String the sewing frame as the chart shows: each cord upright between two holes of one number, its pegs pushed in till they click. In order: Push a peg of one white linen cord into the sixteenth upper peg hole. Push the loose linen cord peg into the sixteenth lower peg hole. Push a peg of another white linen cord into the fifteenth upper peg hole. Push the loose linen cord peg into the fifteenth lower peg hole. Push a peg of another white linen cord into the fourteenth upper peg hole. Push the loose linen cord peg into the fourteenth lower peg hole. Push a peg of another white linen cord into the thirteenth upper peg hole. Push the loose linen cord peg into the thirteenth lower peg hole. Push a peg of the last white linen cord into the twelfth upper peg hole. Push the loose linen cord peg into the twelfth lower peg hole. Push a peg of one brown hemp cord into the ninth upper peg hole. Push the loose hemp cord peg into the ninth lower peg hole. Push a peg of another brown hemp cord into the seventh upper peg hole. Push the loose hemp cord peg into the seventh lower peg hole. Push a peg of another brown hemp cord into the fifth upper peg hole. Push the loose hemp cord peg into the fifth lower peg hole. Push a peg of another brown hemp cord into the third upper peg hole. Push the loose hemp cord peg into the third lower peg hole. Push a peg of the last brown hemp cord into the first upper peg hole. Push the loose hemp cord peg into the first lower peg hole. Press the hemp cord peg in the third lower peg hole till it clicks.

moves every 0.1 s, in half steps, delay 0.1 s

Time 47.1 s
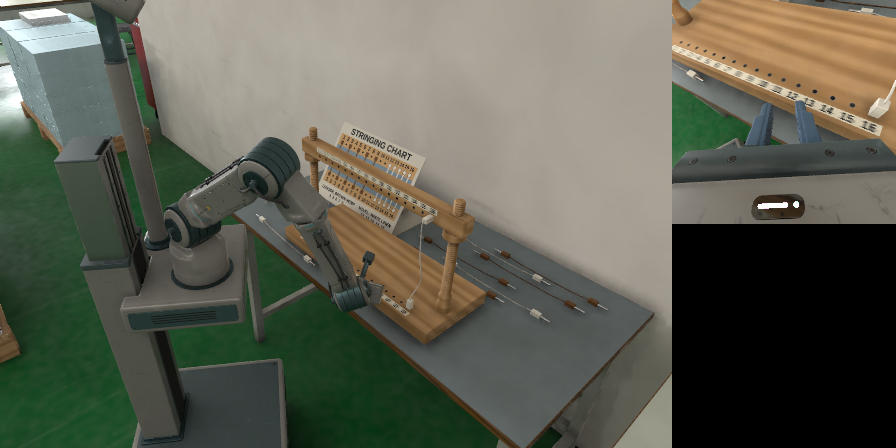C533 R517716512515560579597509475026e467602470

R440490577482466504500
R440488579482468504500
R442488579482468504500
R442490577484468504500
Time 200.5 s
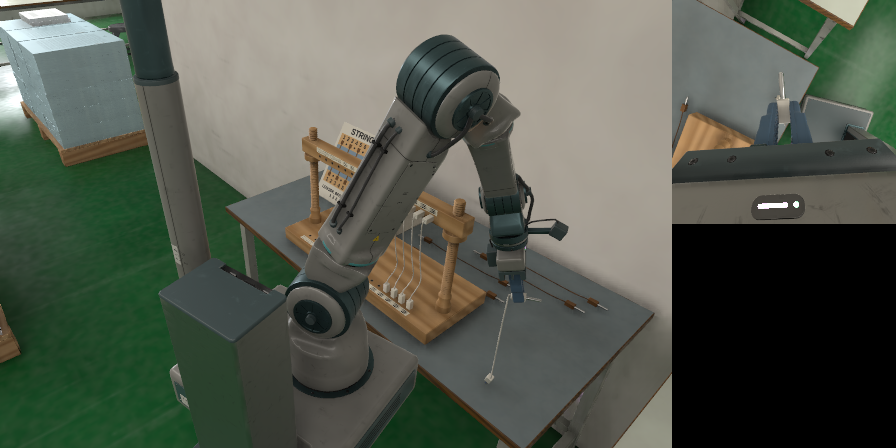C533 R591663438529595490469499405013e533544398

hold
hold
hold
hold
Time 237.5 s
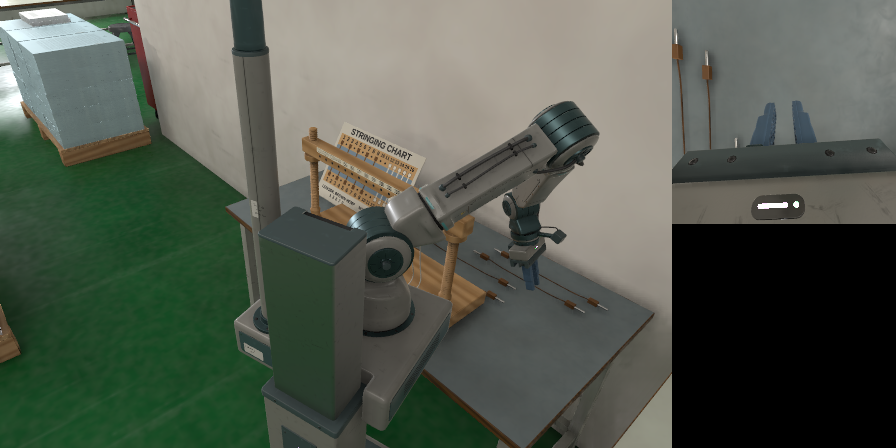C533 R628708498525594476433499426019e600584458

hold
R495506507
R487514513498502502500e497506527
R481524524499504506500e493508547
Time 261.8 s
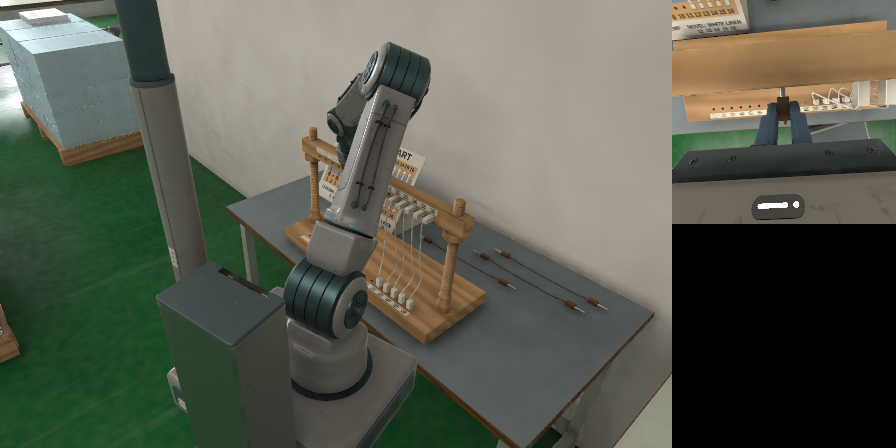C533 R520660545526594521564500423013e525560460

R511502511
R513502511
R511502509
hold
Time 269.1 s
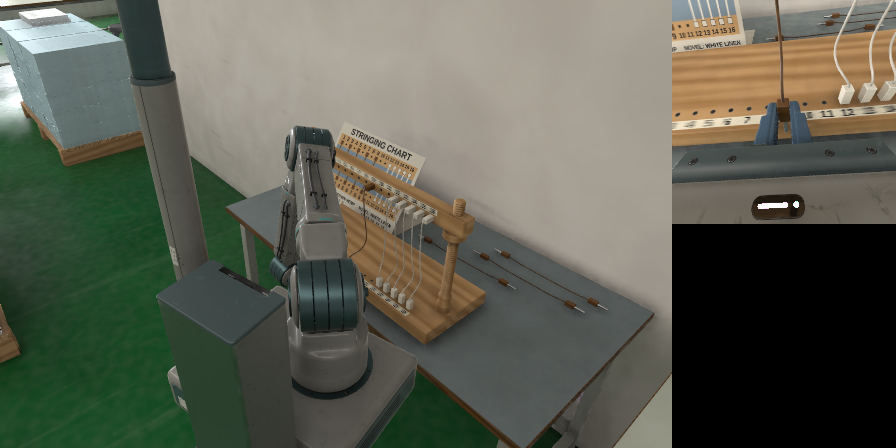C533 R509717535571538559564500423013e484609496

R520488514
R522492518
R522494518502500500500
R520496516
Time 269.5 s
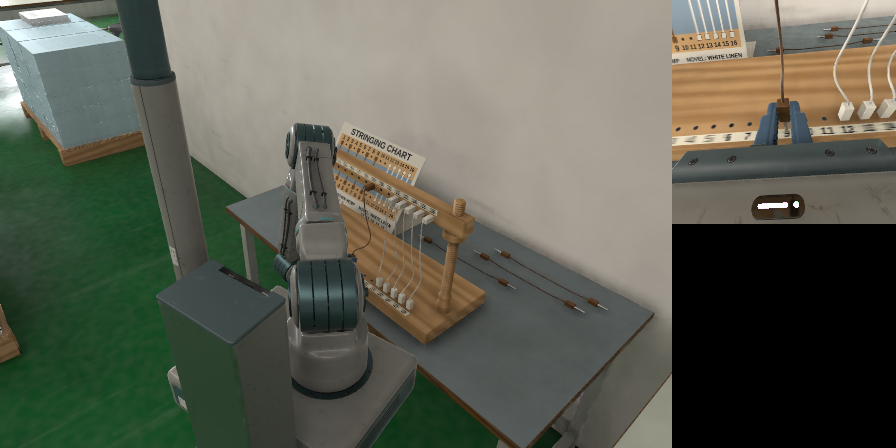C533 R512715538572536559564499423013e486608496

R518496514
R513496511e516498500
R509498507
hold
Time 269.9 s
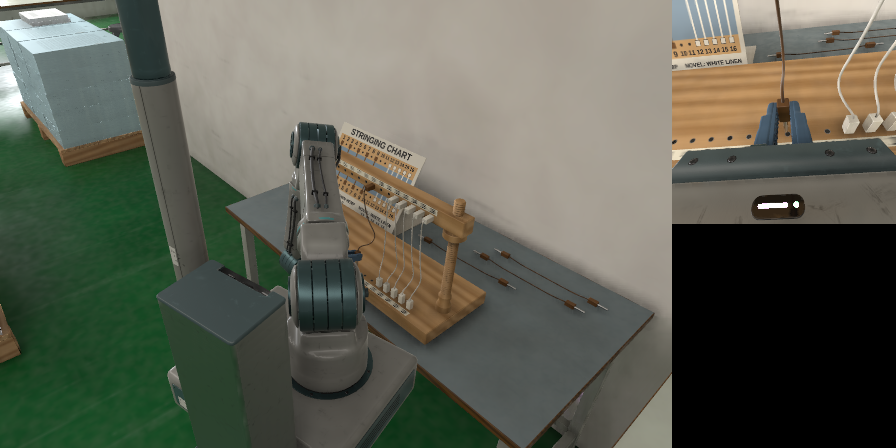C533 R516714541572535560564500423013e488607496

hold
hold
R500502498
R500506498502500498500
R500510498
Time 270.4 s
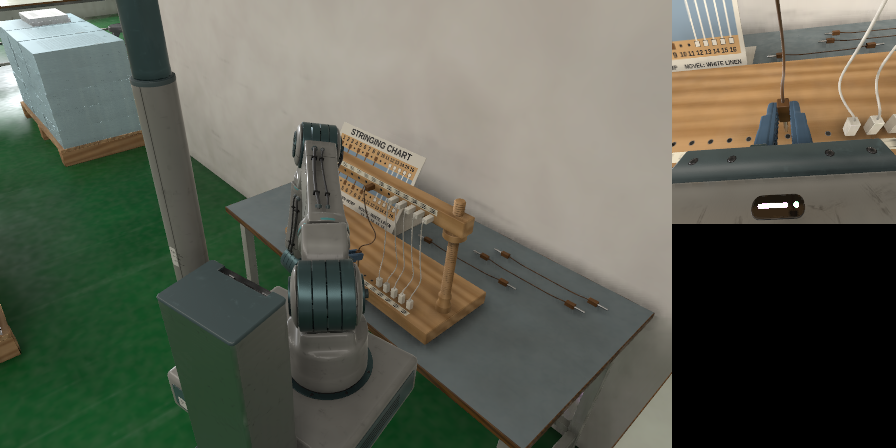C533 R516714541572535560564500423013e489608496

R500510498
R500508498
R500508498
R500510498
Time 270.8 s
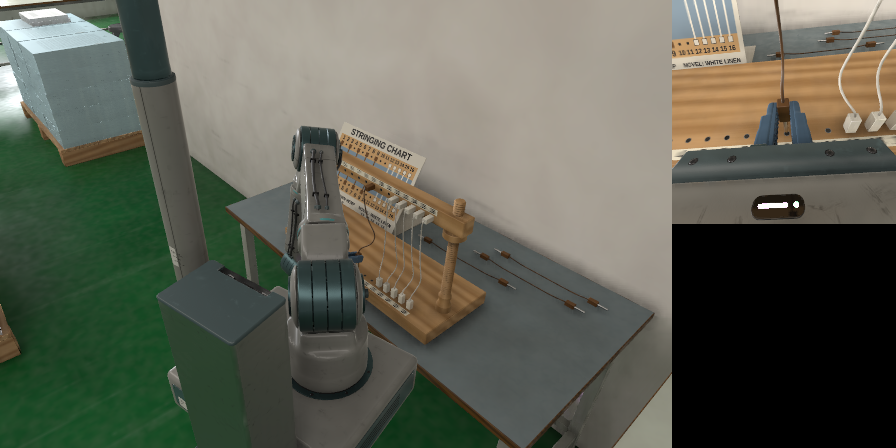C533 R516716541572534560564500423013e488610497

R500508500
R500506500
R500506500
R500508500
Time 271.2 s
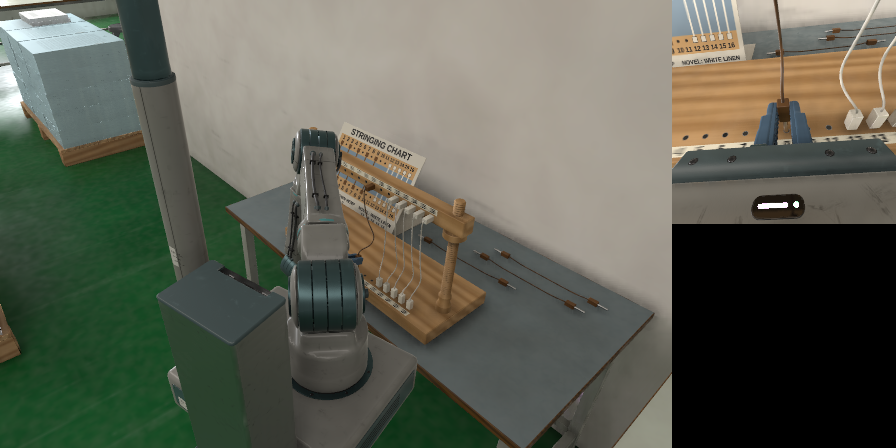C533 R516718541572534560564500423013e488612497

R500508500
R500512498
R498514498
R498514498
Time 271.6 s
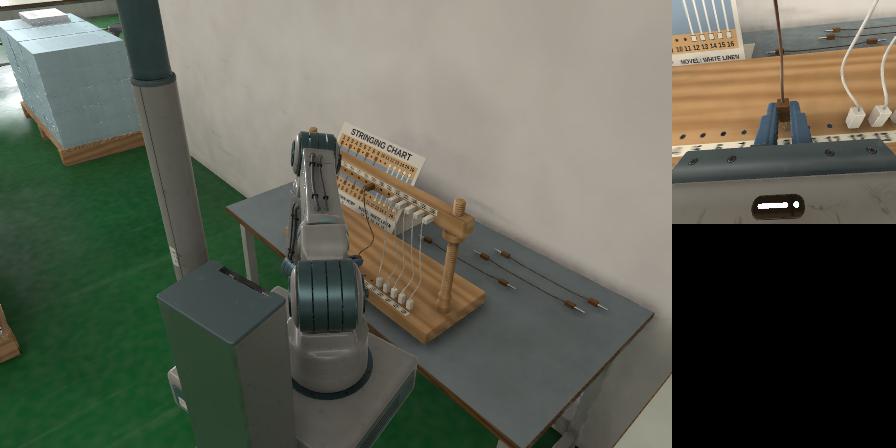C533 R516720541573533560564500423013e488614498

R498512498
R498514498
R500514498
R500514498
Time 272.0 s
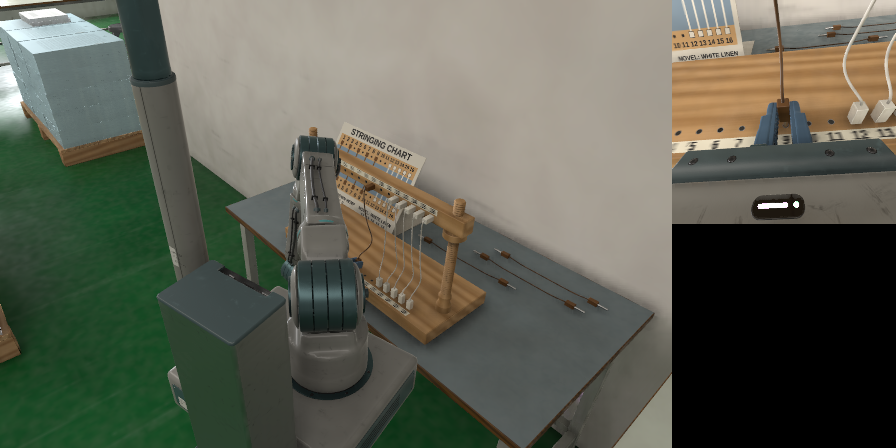C533 R516722541573533560564500423013e487616498

R498514498
R498516498
R498516498
R498514498
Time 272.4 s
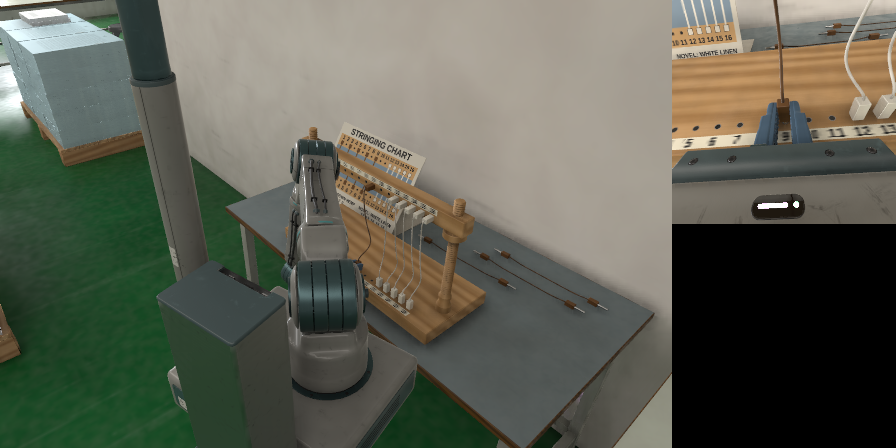C533 R516724541573532560564500423013e487618498

R498514498
R498512498
R498510498
R498506498
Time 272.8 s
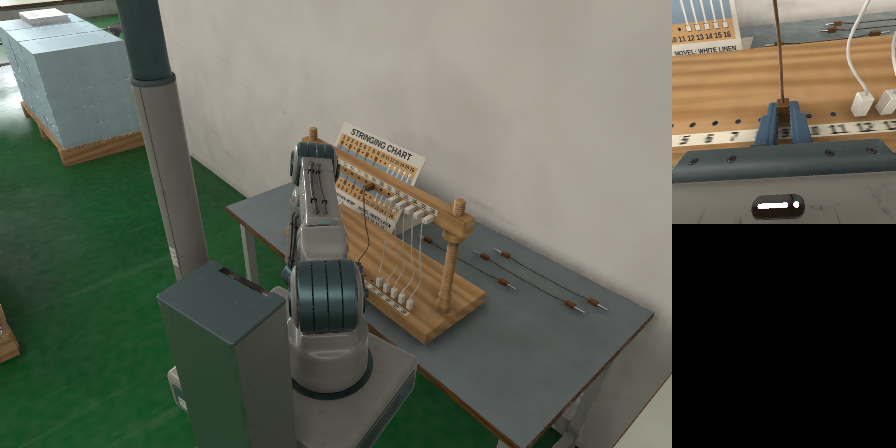C533 R516725541573533560564500423013e487620498

R498502498
R498500498
R498498498
hold
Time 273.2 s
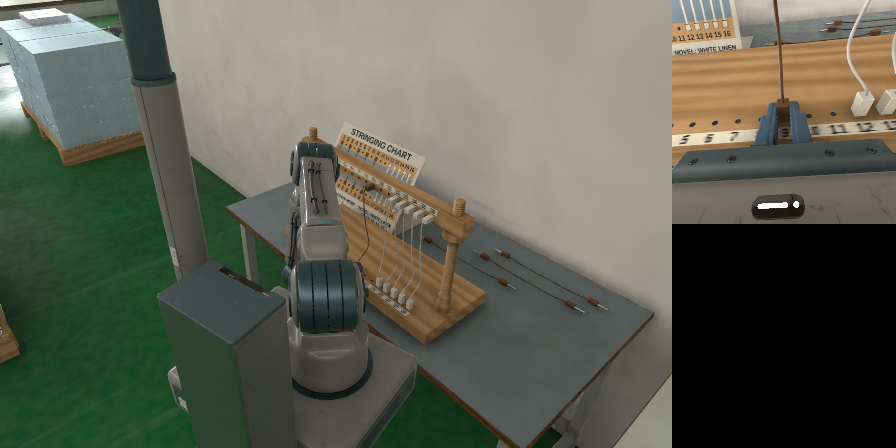C533 R516725541573533560564500423013e487619498

R498500498
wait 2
R498502498500500500514
R498502498500500500506
R496502496
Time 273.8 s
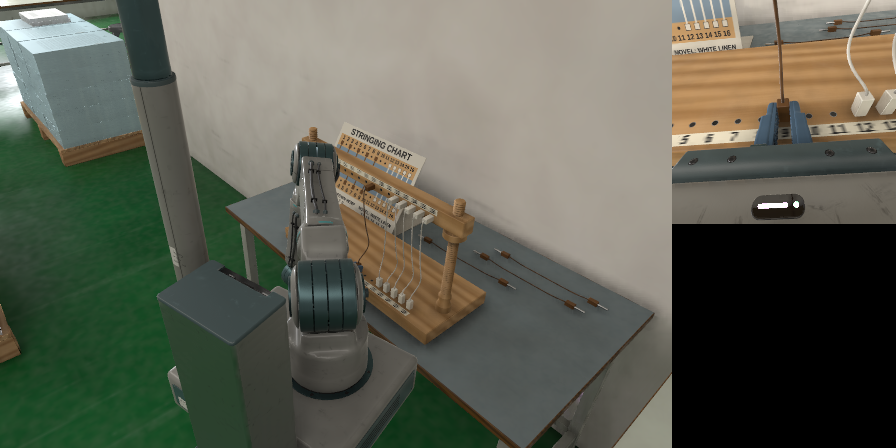C533 R516725541573533560564500423013e487619498

R495498494
R489494491
R482490486
R480488480498502502500
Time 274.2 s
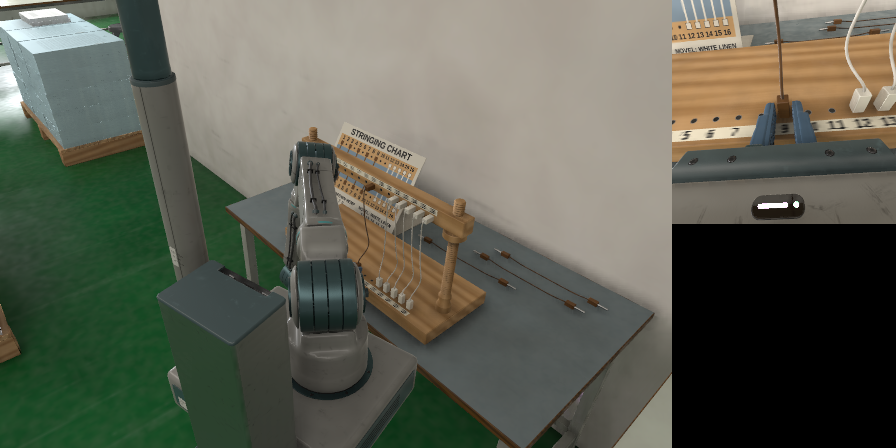C533 R514725540573533560564500423019e485618498

R483486476496506504500
R487480471495510509500
R490476469491514513500e521456494
R494474464490520517500
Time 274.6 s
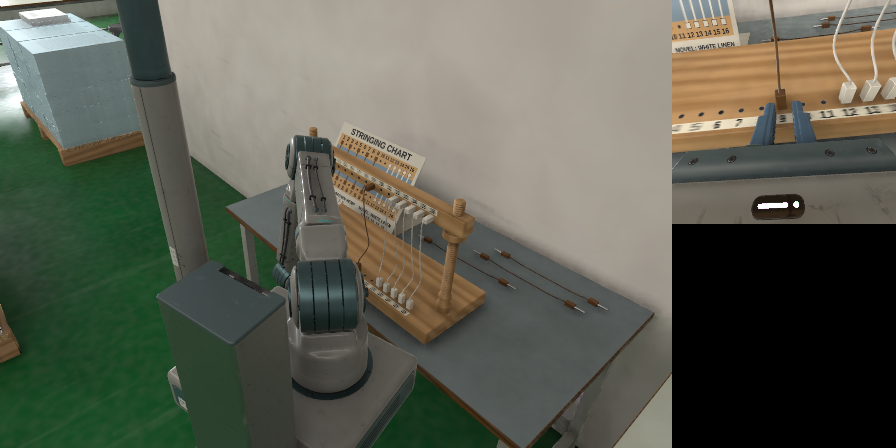C533 R511722535574537557561500421019e485614497

R496474462488522519500
R500472460488522519500
R507472457488524519500
R518474448490526519500
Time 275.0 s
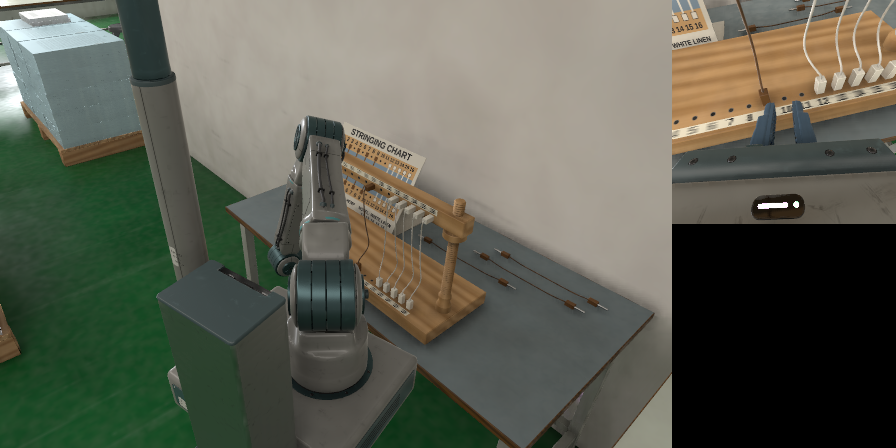C533 R510716526575553540547501412019e493600494

R529478438492526519500
R541482431494526519500
R549482430494528519500
R552482428494528517500e565456471
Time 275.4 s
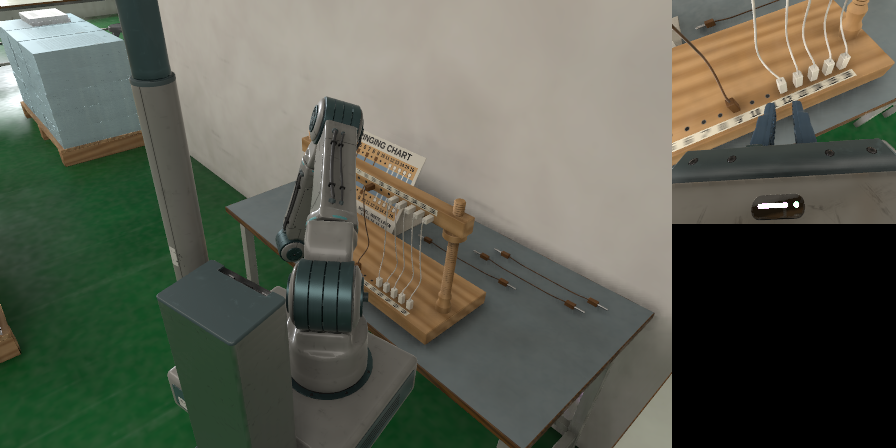C533 R516712515573563525532501405019e501592491

R552482428496528517500e565458467
R552486426498528516500e560462465
R552488426498528514500e556464464
R554490426498530514500
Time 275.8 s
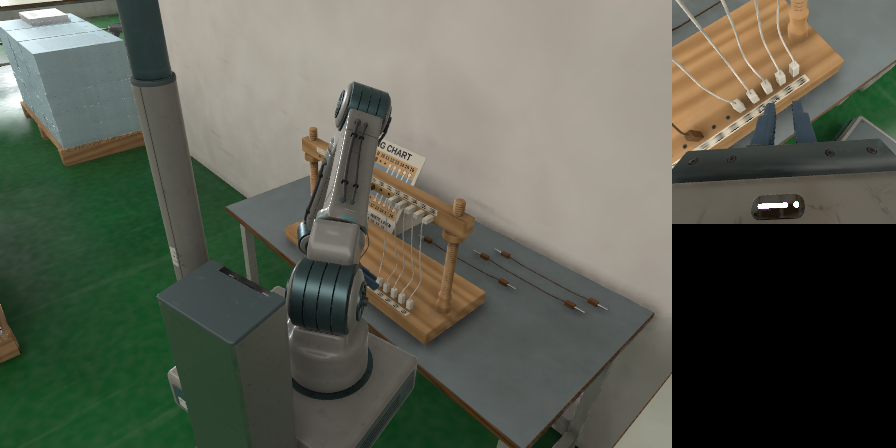C533 R527708500568573509512501401019e514582484

R556492427499530512500
R558492427501532512500
R556492425501532512500
R556492425501530510500
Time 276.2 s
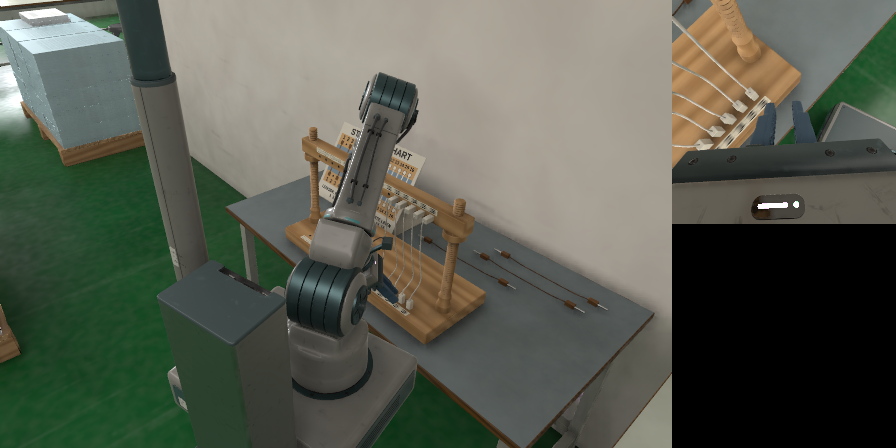C533 R539706484561579495490501400019e525576476

R558494427501530510500
R561496431501530510500
R565496432501528510500
R569498436503526508500e552486446
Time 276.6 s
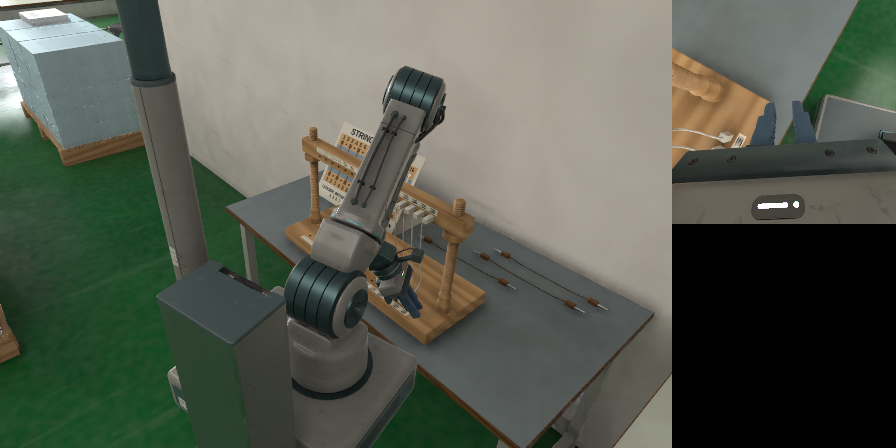C533 R553705467551584481466500406019e538570463

R572498438503526506500e550490444
R574500437503524506500
R575498437503524506500
R574498439502524504500
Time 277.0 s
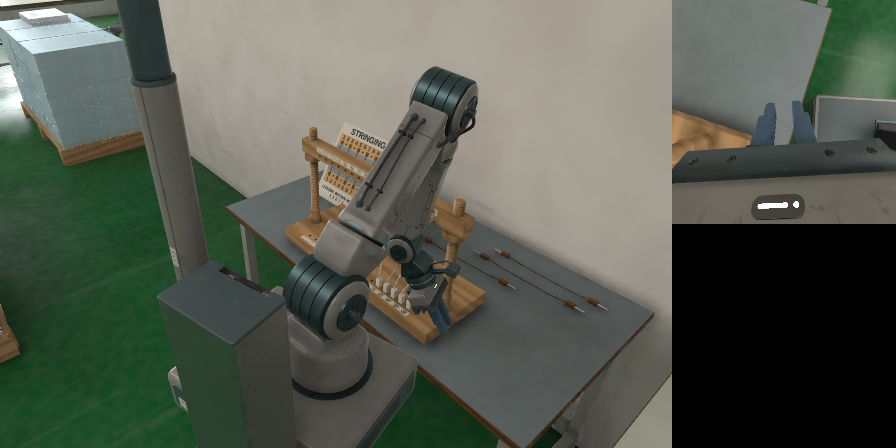C533 R568705454543587475449500414019e548567451

R574502445504522504500
R576504463505518506500
R581504485505516508500
R580506513505512508500
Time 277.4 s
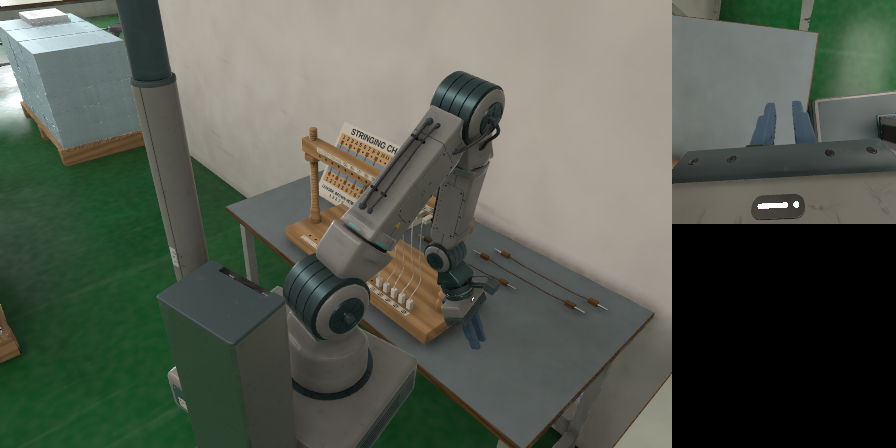C533 R584705445536589471437500422019e555568443

R580508533507510507500
R582508545507508507500e545530471
R584506547507506507500
R577506544507506507500
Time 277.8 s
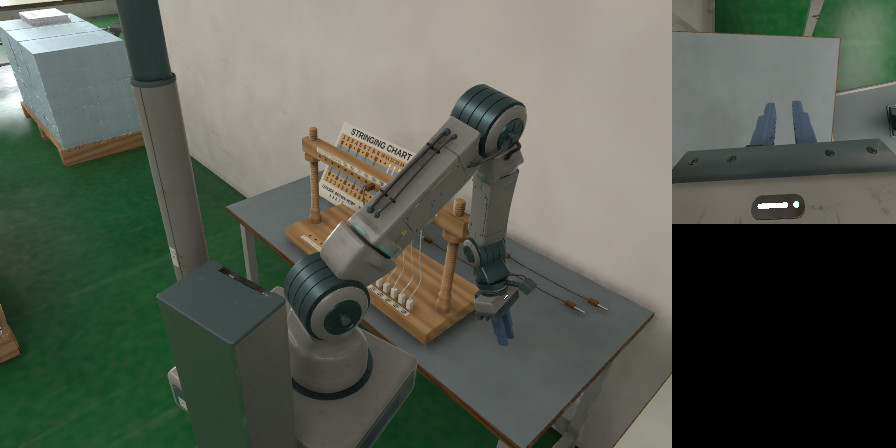C533 R601707452528592472431499427019e564574437

R565504539507504505500
R544504529504502504500
R526502519504502502500
R513502509
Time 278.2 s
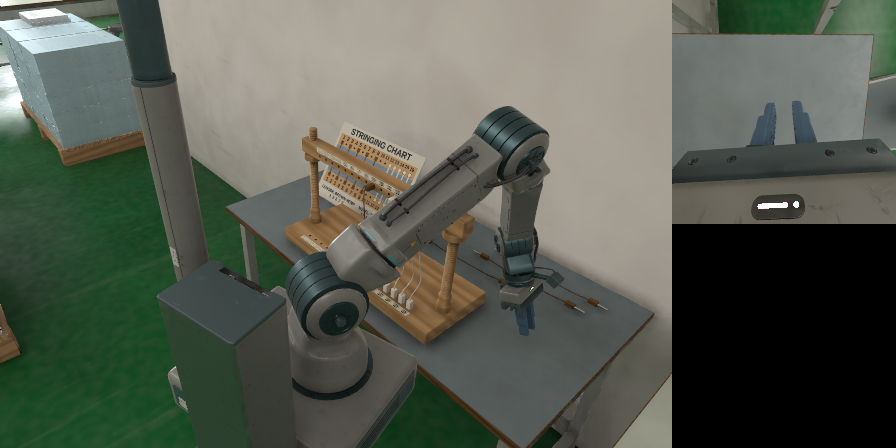C533 R613708459523594475429499429019e570580435

hold
hold
hold
B501500500
B508500500
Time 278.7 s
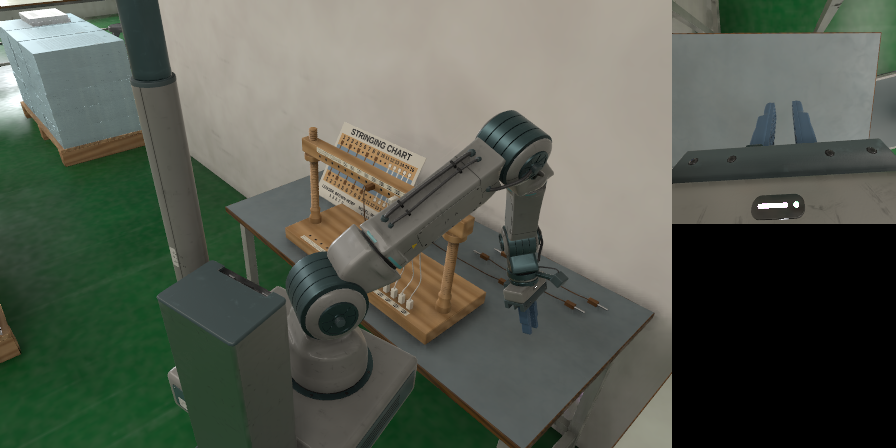C533 R614708460523594476429500430019e570580434

B520500500
B535500501
R502502504 B547500501
B556500502
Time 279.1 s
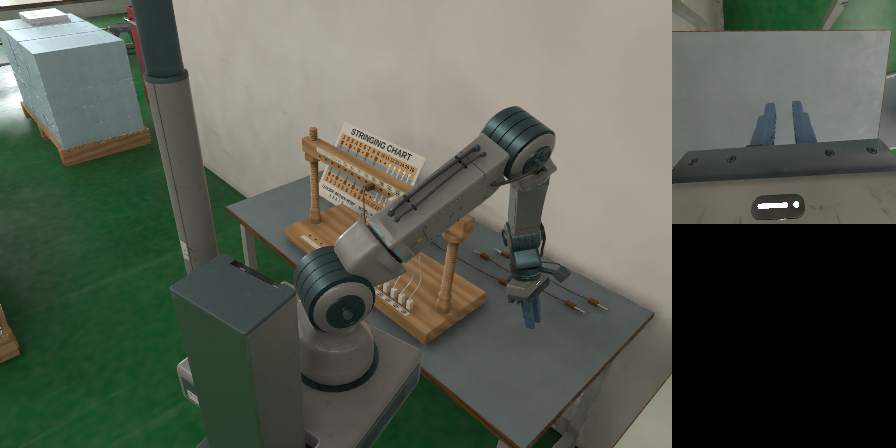C533 R618708466524594476429500430019e574580441

R500500502 B561500502
B563500502
B560500502
B553500502
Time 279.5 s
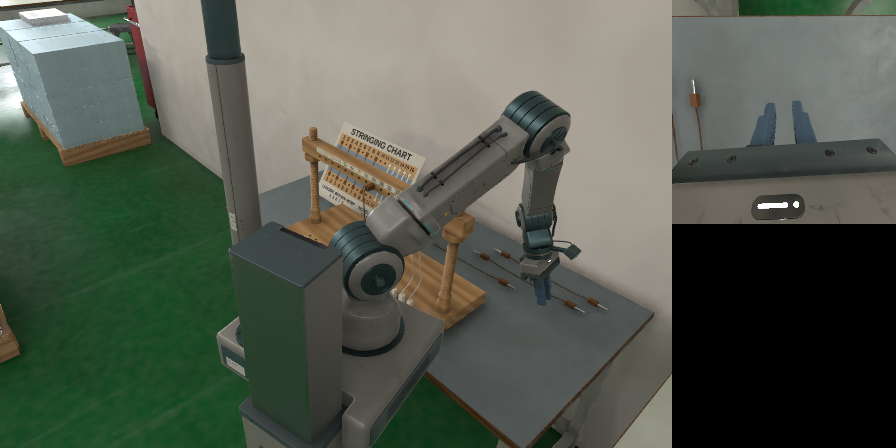C533 R635708490524594476429500429019e592580466

B543500502
B530500501
B515500500
hold
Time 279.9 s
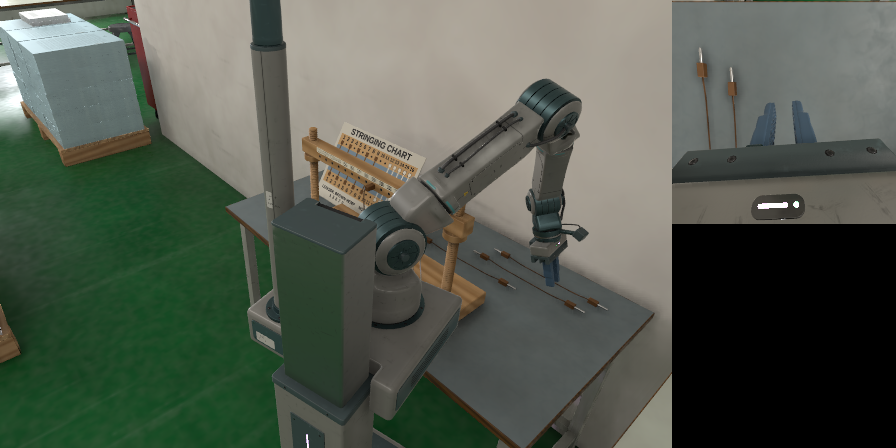C533 R644708504524594476430499429019e600580478

hold
hold
hold
hold
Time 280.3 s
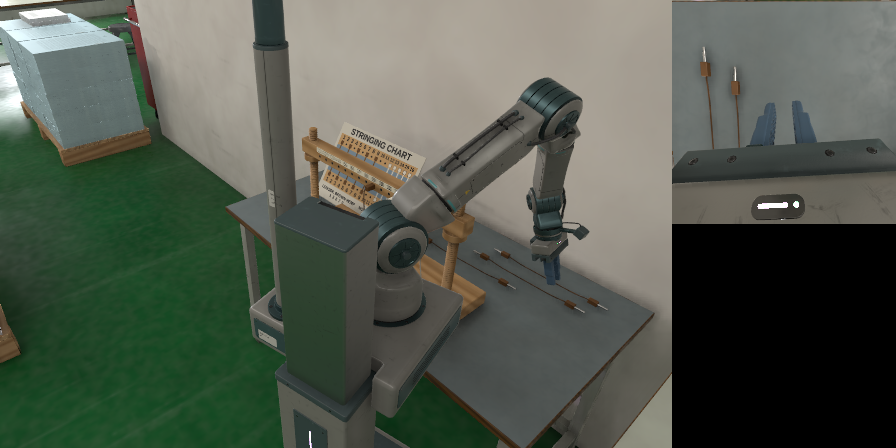C533 R644708503524594476430500429019e600580477

hold
hold
R497504508
R493512527500502500500e497512527
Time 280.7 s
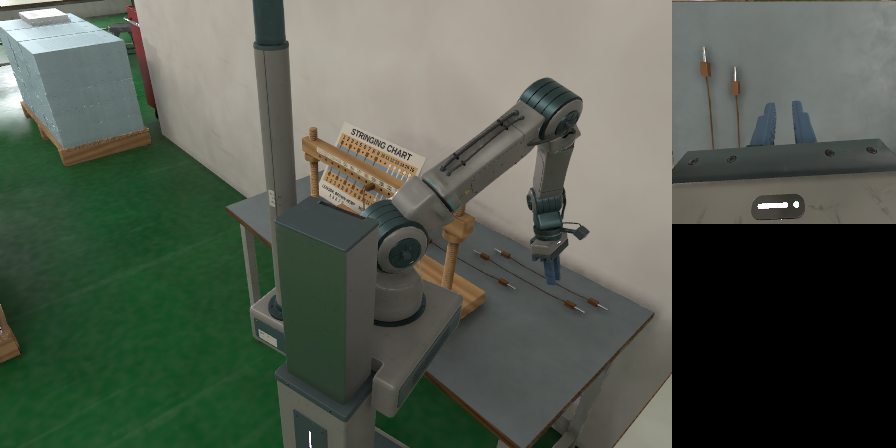C533 R644708503524594476430500429019e600580477

R485522550500504502500e493522549
R476532569500506502500e487532568
R465540584498506500500e479540583
R458544595498504500500e470546592
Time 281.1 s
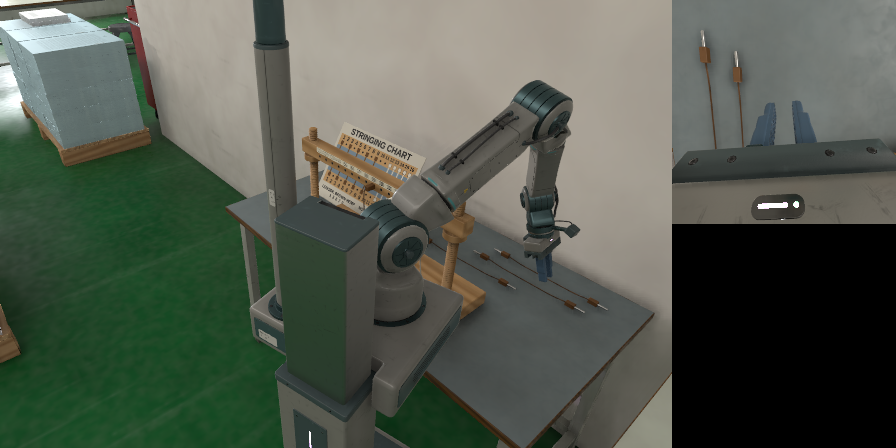C533 R640713514522594475427499431019e598586491

R453544600500504500500e460546595
R448542596500504498500e454544590
R449536586e452542578
R455530569502502498500e457534561
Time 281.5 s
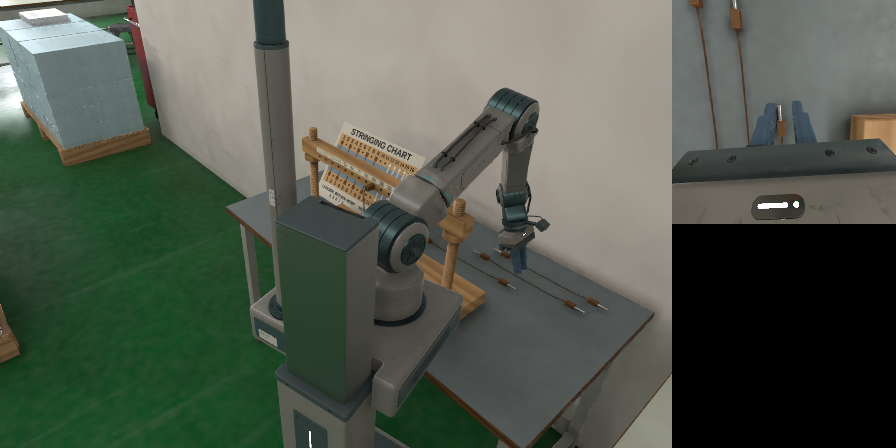C533 R630722535522594474425499433019e588596509

R467522550e466524542
R483512526
R493504509
hold
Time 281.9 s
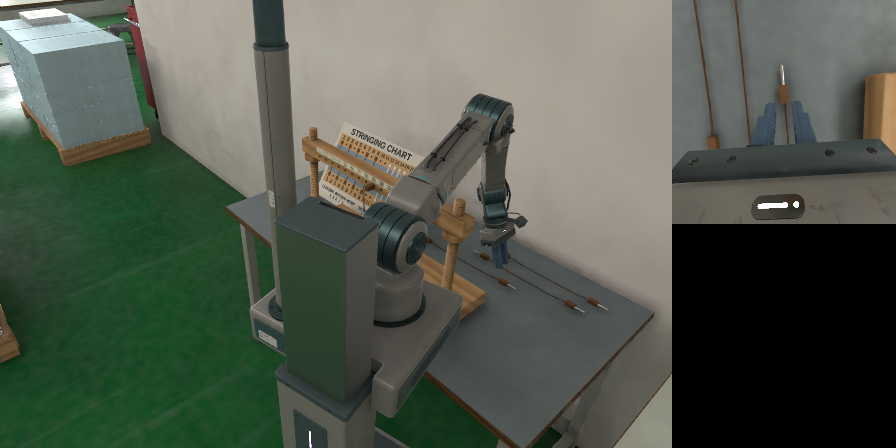C533 R624726544522594474425500434019e584599515

hold
R500500500
R500502500500500500505
R502506498
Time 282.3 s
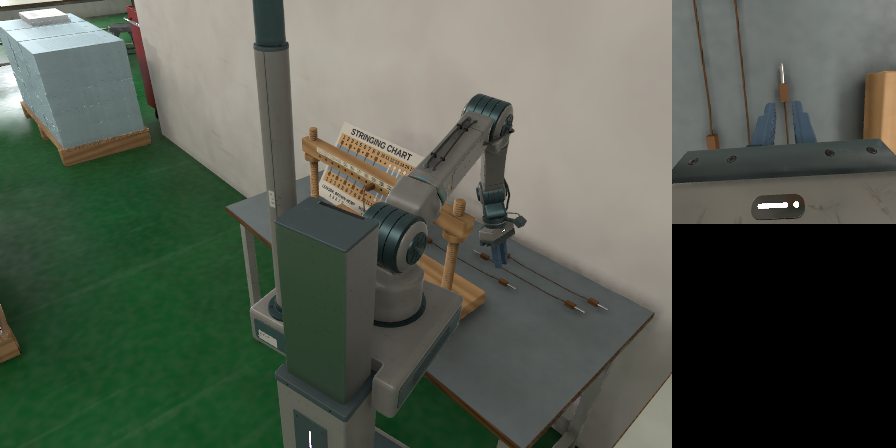C533 R624726544522594474425500434022e584599515

R504512496
R507520493
R509530493
R509538489
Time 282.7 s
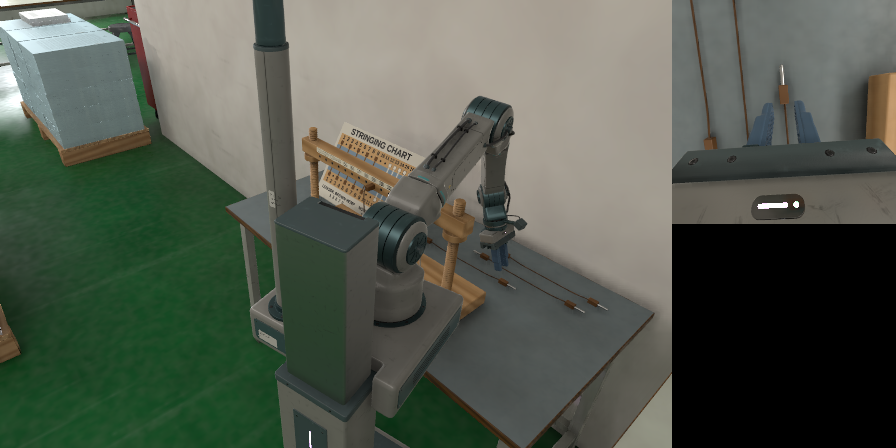C533 R625730543522594474425500434024e585603515

R509540489
R507538489
R505532493
R504522496
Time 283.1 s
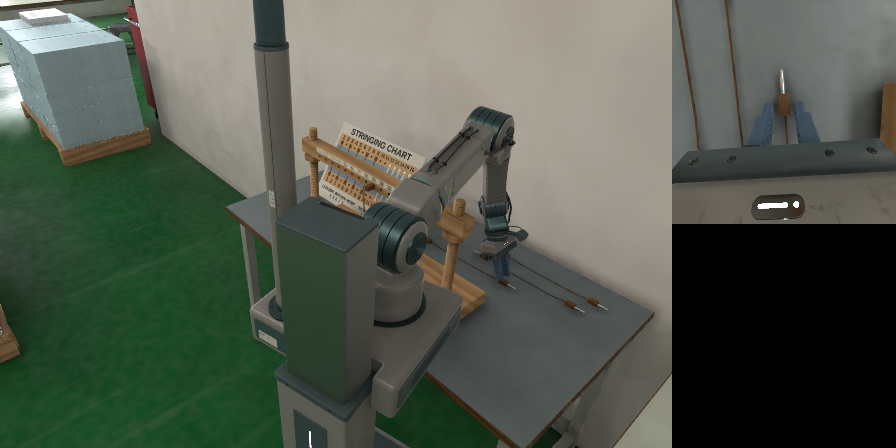C533 R626737541522594474425500434024e586608516

R504510498
R502504498
hold
hold
